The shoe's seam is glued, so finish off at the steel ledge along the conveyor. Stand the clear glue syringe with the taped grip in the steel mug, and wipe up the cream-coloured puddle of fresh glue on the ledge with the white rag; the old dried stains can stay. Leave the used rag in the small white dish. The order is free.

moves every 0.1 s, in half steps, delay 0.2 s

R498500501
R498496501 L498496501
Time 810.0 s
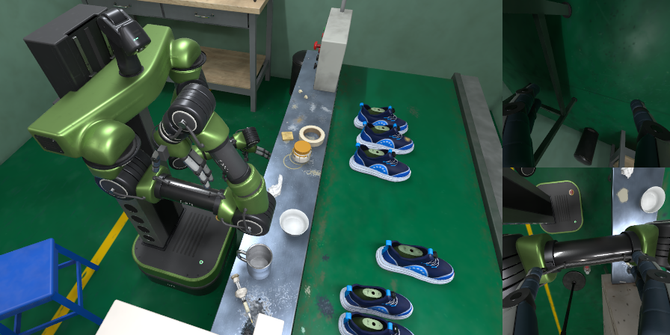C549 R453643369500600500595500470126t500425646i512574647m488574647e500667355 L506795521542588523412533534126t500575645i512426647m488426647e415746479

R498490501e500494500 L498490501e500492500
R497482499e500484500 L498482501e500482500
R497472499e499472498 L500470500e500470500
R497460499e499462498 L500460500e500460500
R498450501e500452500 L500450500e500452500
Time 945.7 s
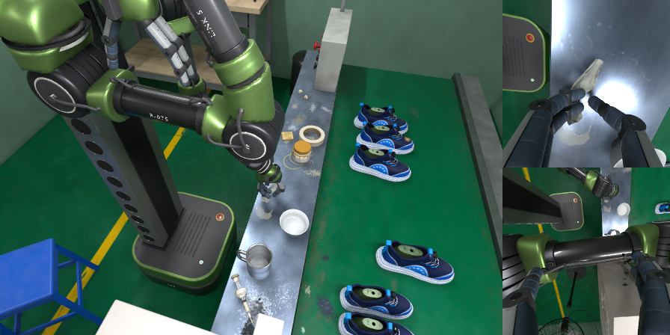C549 R454568369500600500595500470126t500425646i512574647m488574647e500592355 L516726410512599498597488477004t500511645i512490646m488490646e443675485

L489502481500488500500
L489502481500488500500
L491502480500488500500i500498501
L491502480500488500500i500497501m500498501
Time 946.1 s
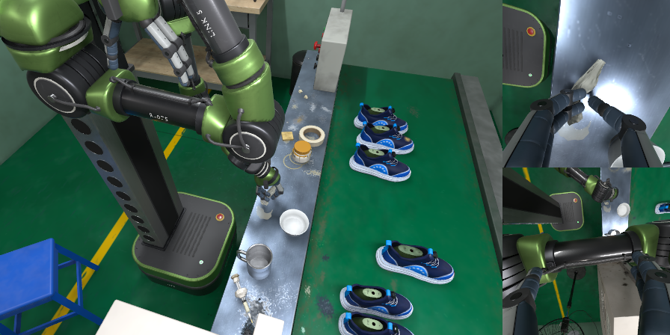C549 R453568369500600500595500470126t500425646i512574647m488574647e500592355 L515726407512599498598487484002t500511645i512492646m488491646e445675483

L491502480500486500500
L491502480500486500500i500496502m500497501
L491502480500488500500
L491502480500488500500
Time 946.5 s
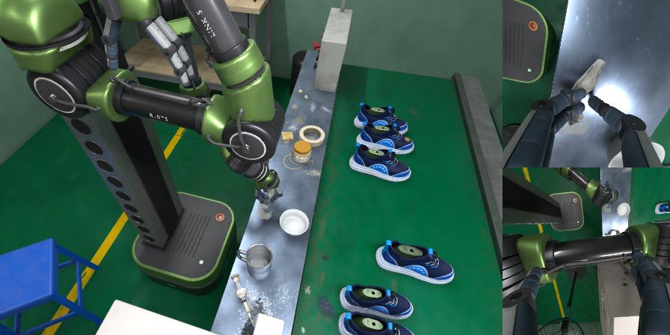C549 R454568369500600500595500470126t500425646i512574647m488574647e500592355 L514726403513599499599487492002t500511645i512491646m488492646e446675480

L492502481500488500500i500496502m500497501
L491502480500488500500m500497501
L493502478498488501500
L493502478498488501500i500496502m500497501
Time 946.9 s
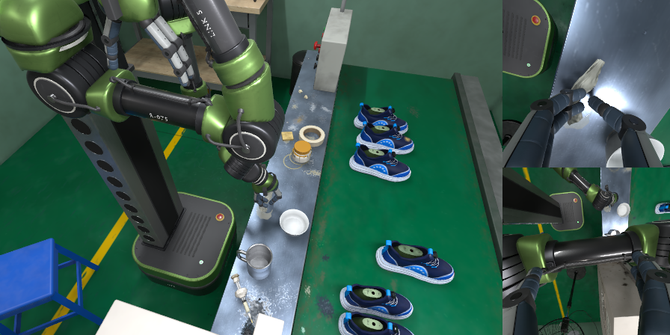C549 R454568369500600500595500470126t500425646i512574647m488574647e500592355 L513726400513599500599487497003t500511645i512491646m488491646e448674476

L494502480500488500500i500496501
L494502480500486500500i500495501
L493502478500486500500
L494502480500486500500
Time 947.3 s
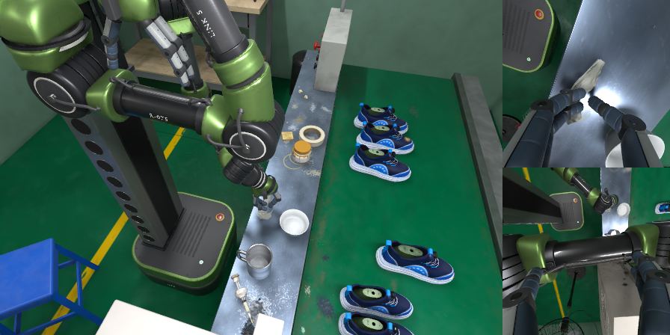C549 R454568369500600500595500470126t500425646i512574647m488574647e500592355 L512726396513599501599487505004t500511645i512490647m488489647e449674473

L495502479500488500500
L495502479500488500500i500497502
L495502479m500499501
L493502478
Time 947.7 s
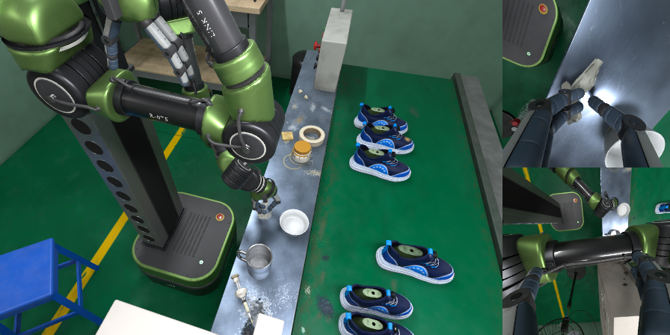C549 R453568369500600500595500470126t500425646i512574647m488574647e500592355 L512726394513599502599487511005t500511645i512489646m488489647e451673469

L494502480
L494502480i500497501m500499500
L497502485
Li500497501
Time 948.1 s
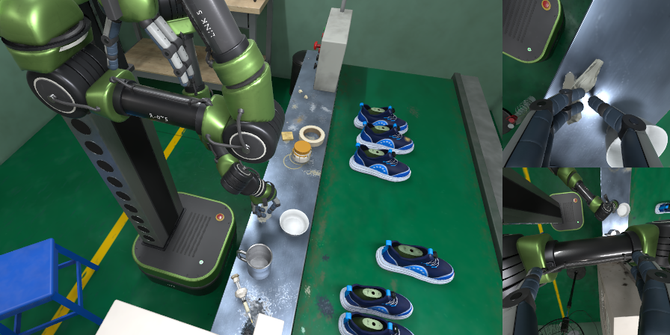C549 R454568369500600500595500470126t500425646i512574647m488574647e500592355 L511726390512599502598487514004t500511645i512490647m488490647e452672465

hold
hold
hold
R499500506t500502501i500499501m500499501
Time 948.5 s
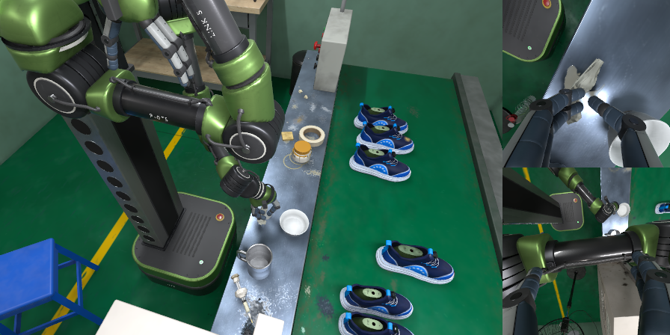C549 R453568369500600500595500470126t500425646i512574647m488574647e500592355 L511726389512599502598487514004t500511645i512490647m488489647e452672464

R500502507503502501500t500506503i500495502m500495502 Lm500500501
R502504513507506503500t500502501i500498501m500498501 Li500498501m500500501
R506506520511508505500t500508503i500494502m500494502 Lm500500501
R509508528516512509500t500500499i500501499m500501499 Lm500500499
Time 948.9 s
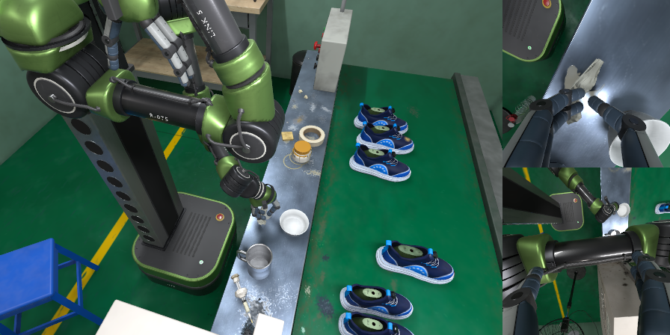C549 R454568369500600501595500470126t500428647i512571648m488571648e500593355 L511726389512599502598487514004t500511645i512490647m488490647e452672464

R514512534518514512500t500504501i500497501m500497501
R519514543522518514500t500496497i500502498m500502498
R525518548526522514500t500499498i500499499m500499499
R534520557530526516500t500500498i500499498m500499498
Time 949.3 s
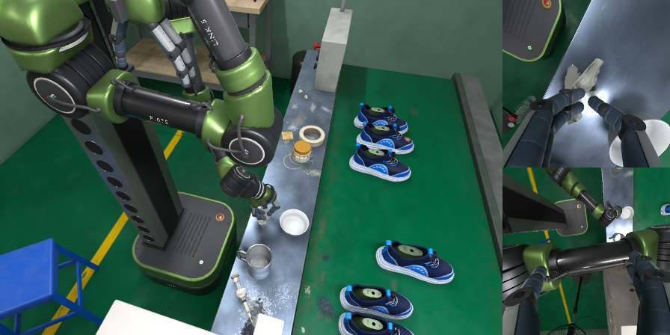C549 R455570373495600508593508464120t500432648i512569648m488569648e499598356 L511726388512599502598487514004t500511645i512490647m488490646e452672464

R539520561531530518500t500503499i500497499m500497499
R546522561531534518500t500504499i500497499m500497499
R550522556531536518500t500503501i500498501m500498501
R554522548530538516500t500512502i500491502m500491502
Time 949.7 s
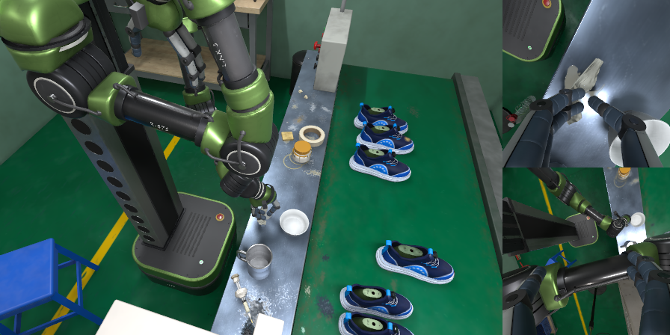C549 R460573382488596524586522454117t500432646i512567647m488567647e496609356 L511726388512599502598487514004t500511645i512490647m488490646e452672464

R556522540529540514500t500501500i500499500m500499500
R560524535526542514500t500506501i500495501m500495501
R563526530525544512500t500499499i500501499m500501499
R566528523523544513500i500498499m500498499
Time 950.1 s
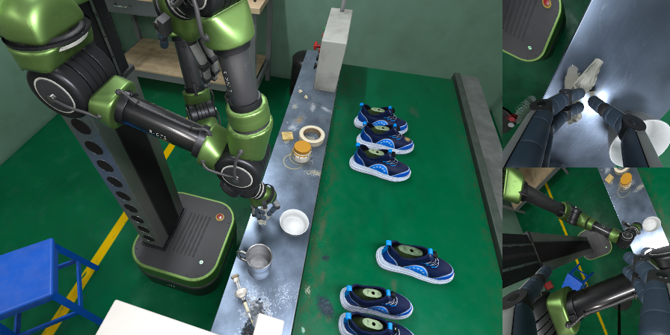C549 R469576390487590542573537443106t500439647i512562648m488562648e492620355 L511726388512599502598487514004t500511645i512490647m488490646e452672464

R569532516522544512500t500501499
R572536510519544511500i500497499m500497499
R573538504518546512500t500504500i500497500m500497500
R574542498517548510500t500501500
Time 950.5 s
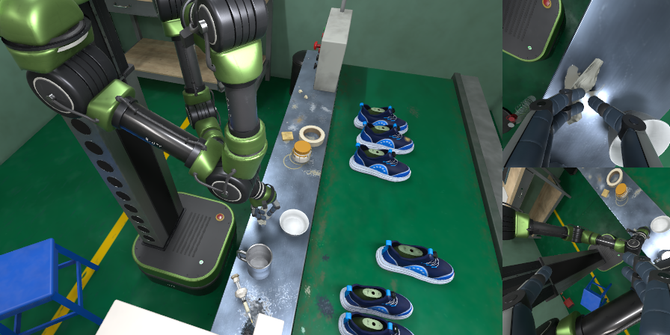C549 R479581394491583555555550433102t500440646i512560647m488560647e485630354 L511726388512599502598487514004t500511645i512490647m488490646e452672464

R575546493515548512500t500504500i500496500m500496500
R575552486512548511500t500511501i500491501m500491501
R573556480511548512500t500500499i500499500m500499500
R573560472509548510500t500505500i500495500m500495500
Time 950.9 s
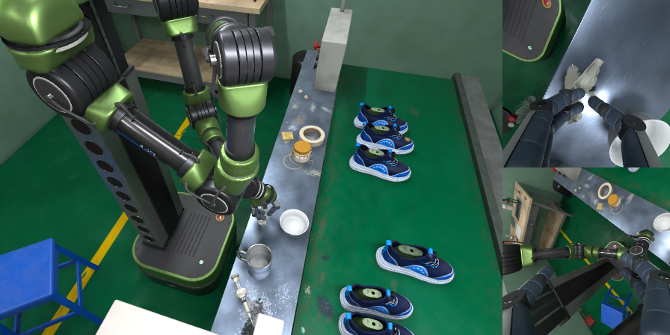C549 R491587393501578563534559427095t500444646i512556647m488556647e478639353 L511726388512599502598487514004t500511645i512490647m488490646e452672464

R571564466508550512500t500499499i500499499m500499499
R568568461505550511500t500503500i500498500m500498500
R565572456503548512500t500500499i500499500m500499500
R559580451501548512500
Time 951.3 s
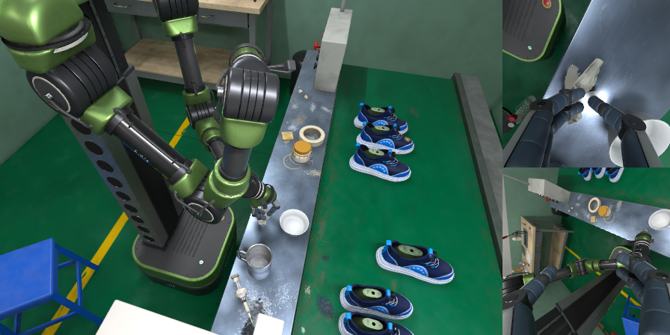C549 R503596389512575566510565424085t500448646i512551647m488551647e470648352 L511726388512599502598487514004t500511645i512490647m488490646e452672464

R555586446499550513500i500501500m500501500 Li500499501
R549594440497550514500t500504500i500497500m500497500
R543596435496550515500t500503501
R536600432494548516500t500505501 Li500498501
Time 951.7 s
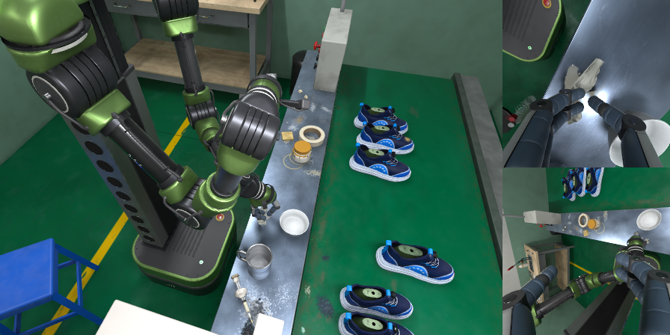C549 R513609381523575562486565426085t500449645i512551647m488551647e460655353 L511726388512599502598487514004t500511645i512490647m488490646e452672464

R528600430493546514500t500509500i500494500m500494500
R520604429491544516500t500501500i500499500m500499500
R513606426490544517500t500505500i500495500m500495500
R504606427488542518500t500498500i500498500m500498500
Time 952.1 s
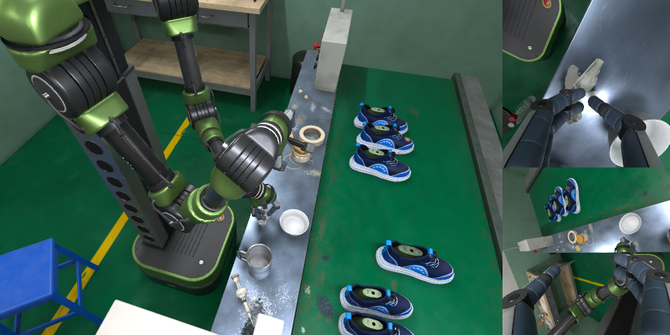C549 R519625370531579553462561431072t500456646i512546647m488546647e451662356 L511726388512599502598487514004t500511645i512490647m488490646e452672464

R497606427486540519500t500501500i500497500m500497500
R488606429486538519500
R479606430487538521500t500502500i500497500m500497500
R471604432486536522500t500504500
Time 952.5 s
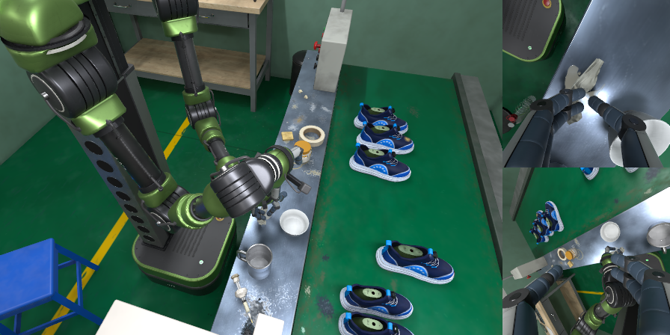C549 R521641358534585541442553438070t500456646i512543647m488543647e442667359 L511726388512599502598487514004t500511645i512490647m488490646e452672464

R466602436486534522500t500503500i500497500m500497500
R457602437484532523500t500503500i500497500m500497500
R451602439484532523500t500508499i500493499m500493499
R445598440482530524500t500502500i500499500m500499500
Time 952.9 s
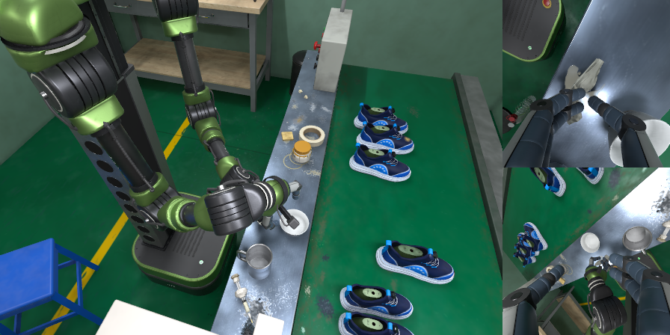C549 R517658347531591529426542448064t500460646i512541647m488541647e433670363 L511726388512599502598487514004t500511645i512490647m488490646e452672464

R441594445482528524500t500506499i500495499m500495499 Li500497500
R435592447484526526500t500499500i500499500m500499500
R430592450484526526500t500501500i500500501m500500501
R427588456484524526500t500499500i500499500m500499500
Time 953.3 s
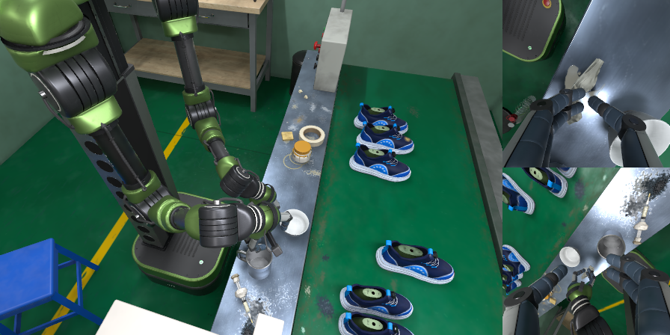C549 R508674337522596517414527458054t500465645i512536646m488536646e425673368 L511726388512599502598487514004t500511645i512490646m488490646e452672464

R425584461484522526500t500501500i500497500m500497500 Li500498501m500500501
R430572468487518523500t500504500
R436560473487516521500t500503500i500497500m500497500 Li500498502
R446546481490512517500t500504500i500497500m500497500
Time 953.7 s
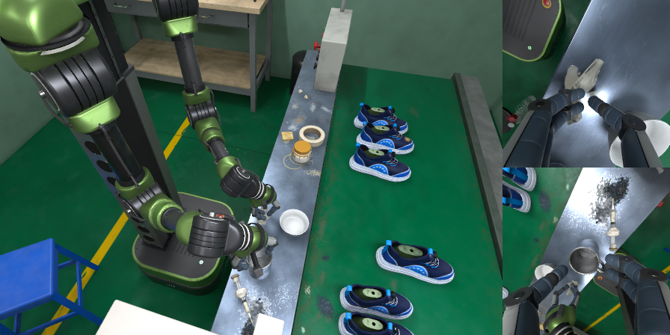C549 R497688330511599506406512468052t500465645i512534646m488534646e418674373 L511726388512599502598487514004t500511645i512490646m488490646e452672464

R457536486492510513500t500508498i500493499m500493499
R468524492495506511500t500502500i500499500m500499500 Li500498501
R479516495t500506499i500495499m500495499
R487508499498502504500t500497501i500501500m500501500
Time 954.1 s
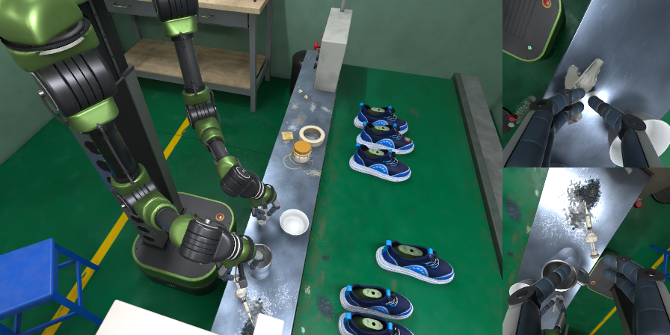C549 R489695326502600501404502474041t500472644i512530646m488530646e415675377 L511726388512599502598487514004t500511645i512490647m488490647e452672464

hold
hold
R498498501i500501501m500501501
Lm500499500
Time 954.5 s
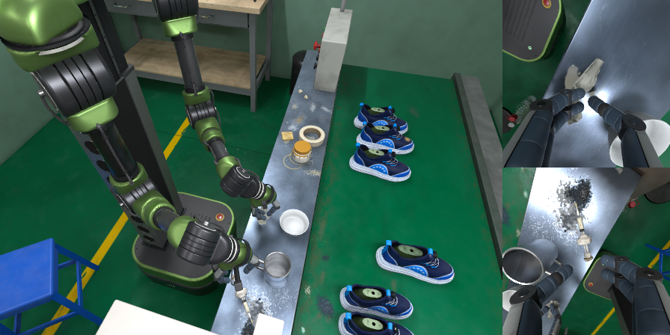C549 R487697325500600500403500475042t500470645i512530646m488530646e414675377 L511726388512599502598488514004t500511645i512490647m488490647e452672464

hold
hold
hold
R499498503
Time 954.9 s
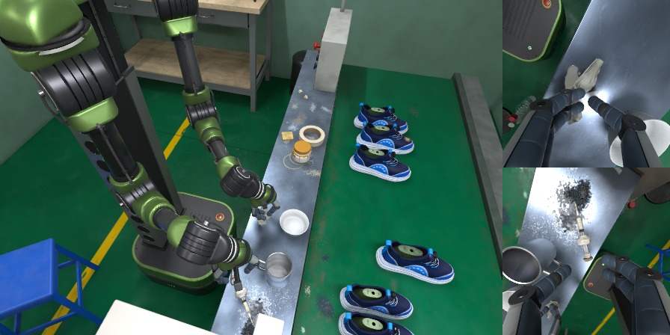C549 R487697325500600500403500475044t500469645i512530647m488530647e414675377 L511726388512599502598488514004t500511645i512490647m488490647e452672464

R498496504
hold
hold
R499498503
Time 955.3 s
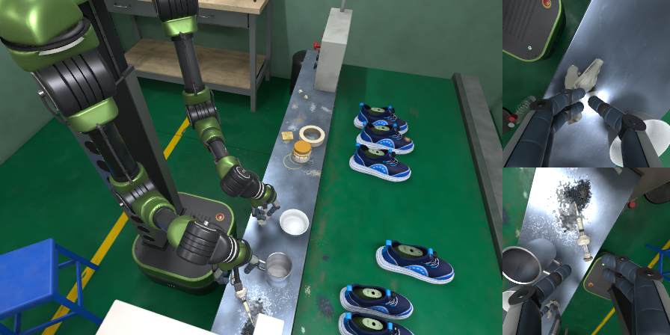C549 R487697325500600500403500475044t500469645i512530647m488530647e414675377 L511726388512599502598488514004t500511645i512490647m488490647e452672464

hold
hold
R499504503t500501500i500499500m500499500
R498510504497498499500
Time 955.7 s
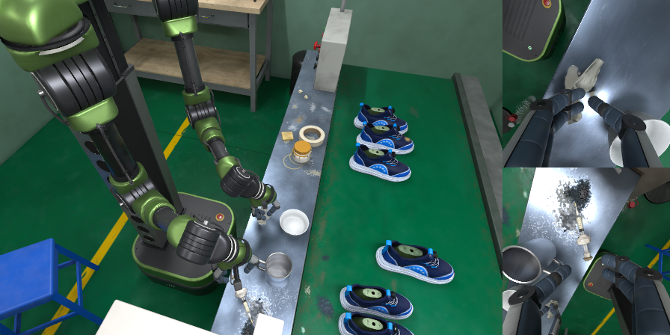C549 R487697325500600500403500475044t500469645i512530647m488530647e414675377 L511726388512599502598488514004t500511645i512490647m488490647e452672464

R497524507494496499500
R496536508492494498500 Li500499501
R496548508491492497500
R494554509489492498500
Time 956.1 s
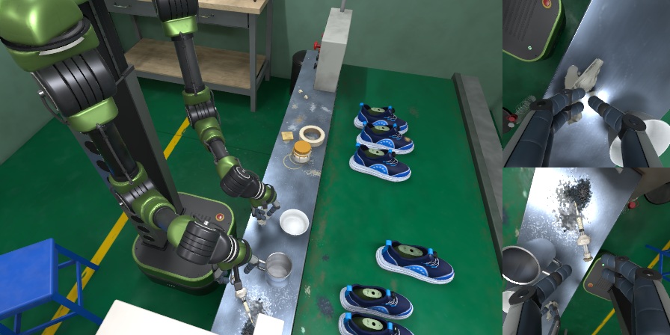C549 R487699326500600499403500474042t500470645i512530647m488530647e412675379 L511726388512599502598488514004t500511645i512490647m488490647e452672464

R496558508488490496500
R497560509488490496500 Li500498501
R497558509488490496500
R496552508489492495500
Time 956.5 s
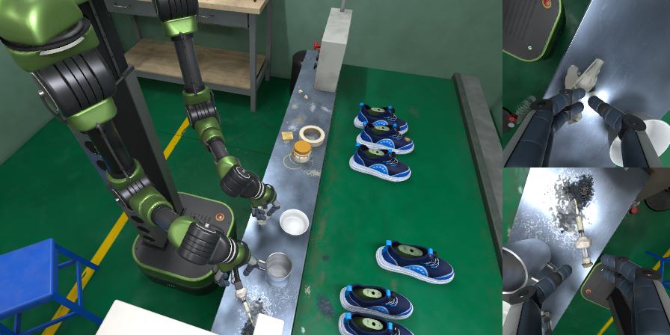C549 R486707326502600493405499469042t500470645i512530647m488530647e408675383 L511726388512599502598488514004t500511645i512490647m488490647e452672464

R496540508491494497500
R496528505493496497500
hold
hold
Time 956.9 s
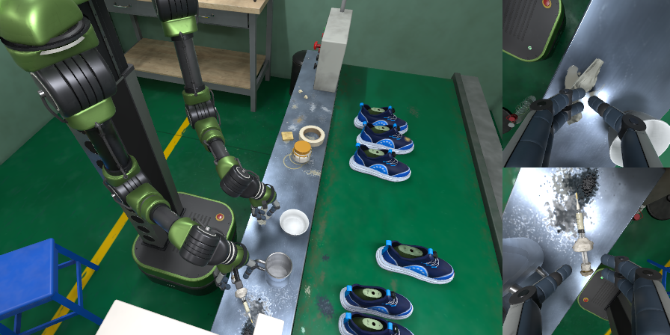C549 R486715327504599488406500465042t500470645i512530647m488530647e405675386 L511726388512599502598488514004t500511645i512490647m488490647e452672464

hold
hold
R499500503i500499500m500499500
R499504503t500504499i500496499m500496499
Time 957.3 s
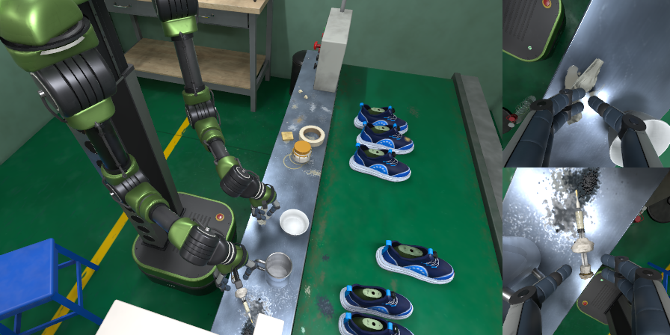C549 R486717327505599487406500465042t500470645i512530647m488530647e404675387 L511726388512599502598488514004t500511645i512490647m488490647e452672464

R498508501t500501500i500499500m500499500
R498512501
R498512501
R498514501
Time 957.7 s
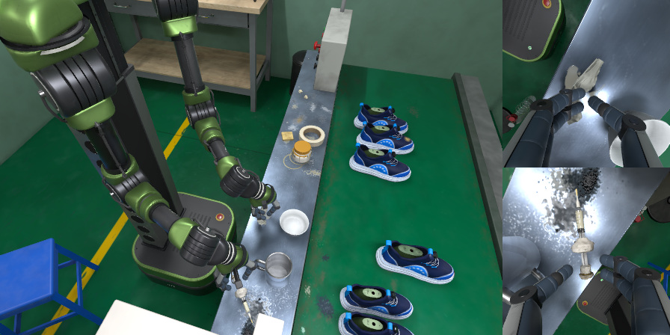C549 R486717327505599487406499465039t500472645i512528647m488528647e404675387 L511726388512599502598488514004t500511645i512490647m488490647e452672464

R498514501
R498514501
R498514501
R500514500
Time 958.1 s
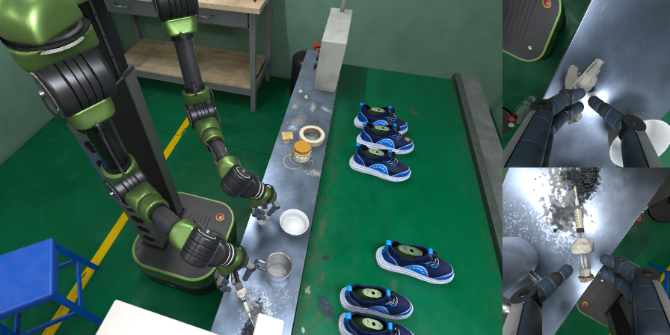C549 R486720327505599487406500465040t500471645i512528647m488528647e404675387 L511726388512599502598488514004t500511645i512490647m488490647e452672464

R500514500
R500514500
R498514501 Li500498500
R498510501
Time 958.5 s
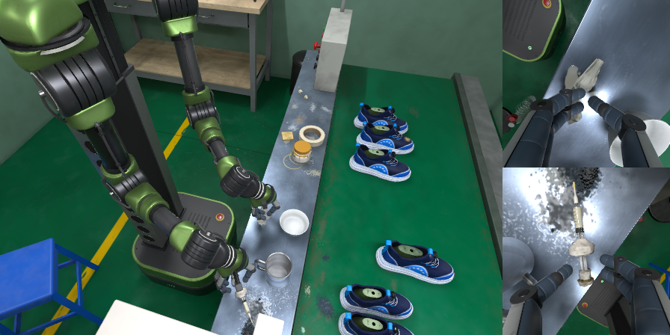C549 R486722327505599487406500465040t500471645i512528647m488528647e404675387 L511726388512599502598488514004t500511645i512490647m488490647e452672464

R498506501
Li500498501
hold
hold
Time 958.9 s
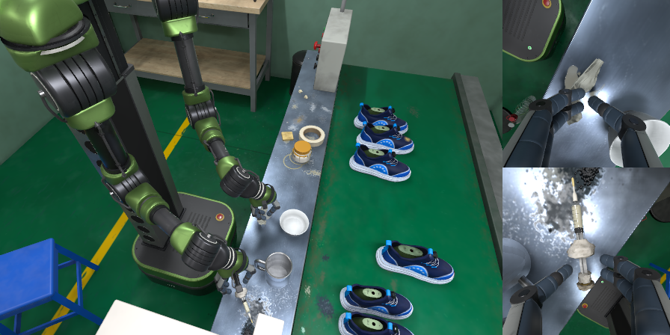C549 R486724327505599487406500465040t500471645i512528647m488528647e404675387 L511726388512599502598488514004t500511645i512490646m488490646e452672464

Rt500504500i500495500m500495500
hold
Rt500504500i500495500m500495500
Rt500504500i500495500m500495500
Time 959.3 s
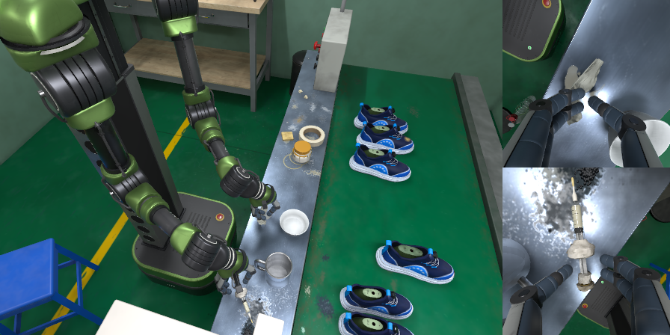C549 R486724327505599487406500465036t500473645i512526647m488526647e404675387 L511726388512599502598487514004t500511645i512490646m488490647e452672464

Rt500504500i500495500m500495500
Rt500504500i500495500m500495500
Rt500504500i500495500m500495500
Rt500504500i500495500m500495500
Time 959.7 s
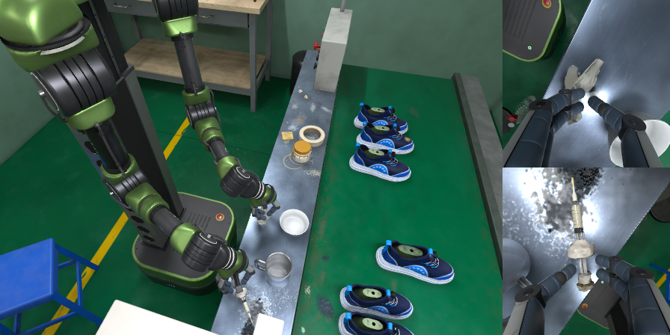C549 R486724327505599487406500465025t500478645i512520647m488520647e404675387 L511726388512599502598487514004t500511645i512490646m488490647e452672464

Rt500504500i500494500m500494500
Rt500504500i500494500m500494500 Li500499501
Rt500504500i500494500m500494500 Li500499502
Rt500502501i500494500m500497500
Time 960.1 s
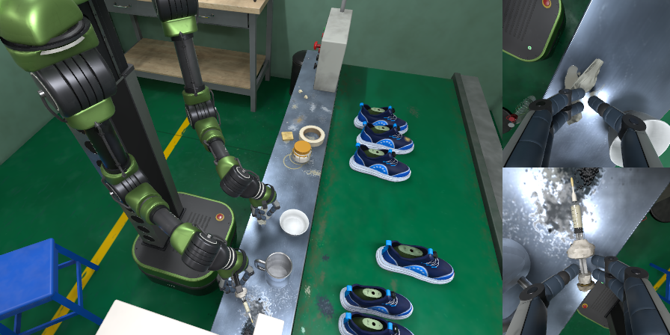C549 R486724327505599487406500465014t500483645i512514647m488514647e404675387 L511726388512599502598487514004t500511645i512490646m488490647e452672464

Rt500499500i500494500m500499499
Rt500501500i500497500m500497499
Rt500506498i500498499m500494498
Rt500511496i500496497m500492497
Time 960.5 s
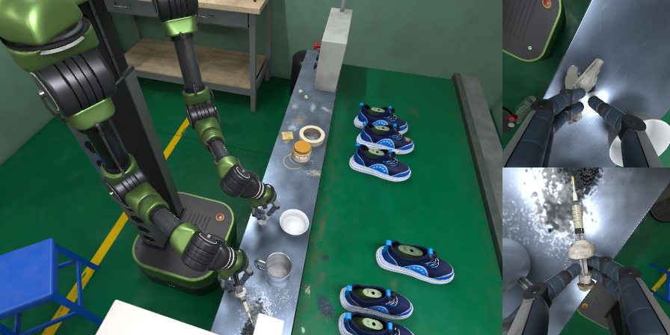C549 R486724327505599487406500465010t500483646i512508647m488512647e404675387 L511726388512599502598488514004t500511645i512490647m488490647e452672464

Rt500513495i500493496m500490496
Rt500510496i500494497m500491497 Li500498500
Rt500507497i500495498m500492497
hold
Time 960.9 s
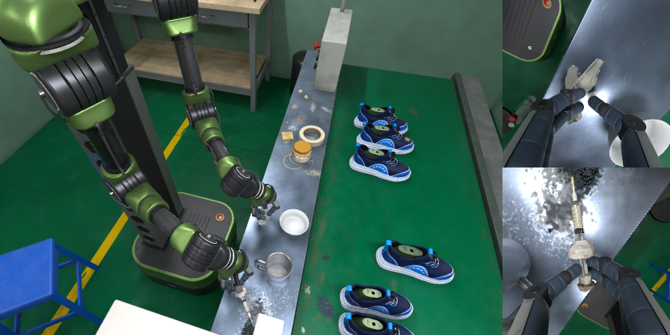C549 R486724327505599487406500465007t500486645i512508646m488511647e404675387 L511726388512599502598488514004t500511645i512490647m488490647e452672464

hold
Lm500501500
Lm500501500
Lm500500501
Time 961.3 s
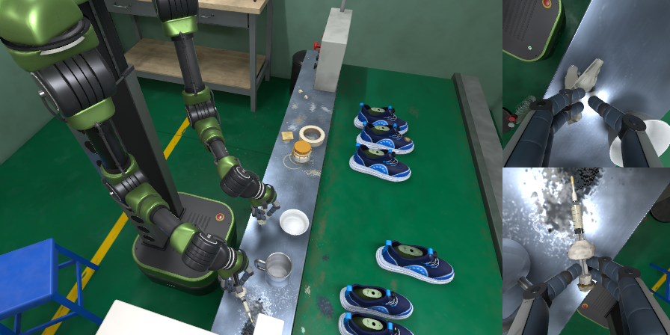C549 R486724327505599487406500465007t500486645i512508646m488511647e404675387 L511726388512599502598488514004t500511645i512490646m488490647e452672464

Lm500499500
hold
Li500498501
R499498503
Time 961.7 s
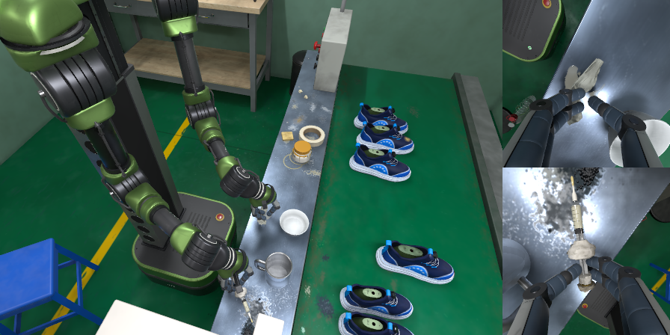C549 R486724327505599487406500465007t500485645i512508646m488511647e404675387 L511726388512599502598488514004t500511645i512490646m488490647e452672464

R499496503
R499492503
R501484504
R501478504
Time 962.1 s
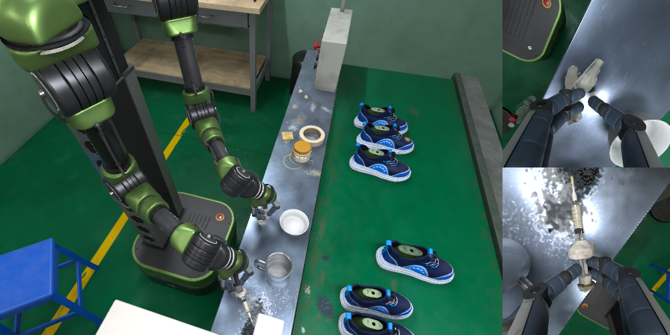C549 R486724327505599487406500465007t500485645i512508646m488511647e404675387 L511726388512599502598488514004t500511645i512490646m488490646e452672464

R502470506
R503462505502500499500
R504456507505502497500
R506448506509506496500
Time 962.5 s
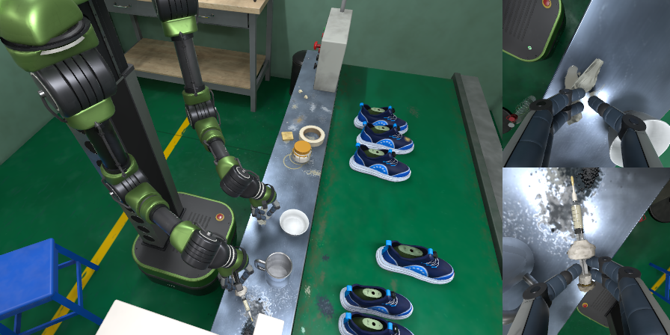C549 R486721327505599487406500465007t500486645i512508646m488511647e404675387 L511726388512599502598488514004t500511645i512490646m488490646e452672464

R506442508514512495500
R508436509518516495500 Lm500500501
R511432509522520493500
R513432508523522492500
